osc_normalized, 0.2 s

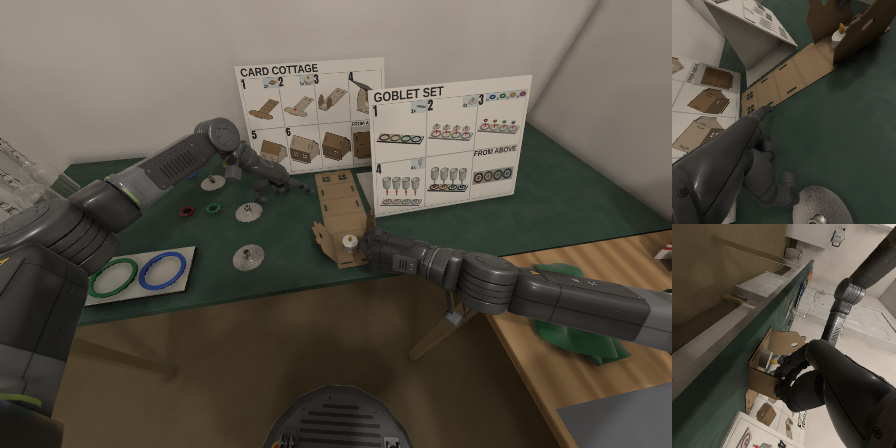R 473 -60 60, 89 23 -39, -25 97 0, 0, tips 15 38 123, 25 50 125, 5 50 123, -10 43 56, -22 42 51. L 629 200 10, -4 10 -99, -39 92 11, 61, tips 16 -18 107, 27 -144 96, 6 -43 74, -10 -40 66, -22 -39 60. Base. Head 3 40. Camera 164 4 473, 64 4 -77, 5 -100 -1

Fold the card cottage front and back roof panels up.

[-0.013, -0.014, 0.001, 0.027, -0.081, -0.002, 1.00, 0.000, 0.000, 0.000, 0.000, 0.000, 0.000, 0.000, 0.000, 0.000, 0.000, 0.000, 0.000, 0.000, 0.000, 0.000, 0.036, 0.009, -0.013, -0.011, 0.006, 0.076, -0.27, 0.000, 0.000, 0.000, 0.000, 0.000, 0.000, 0.000, 0.000, 0.000, 0.000, 0.000, 0.000, 0.000, 0.000, 0.000, 0.000, 0.000, 0.000, 0.000, 0.000]
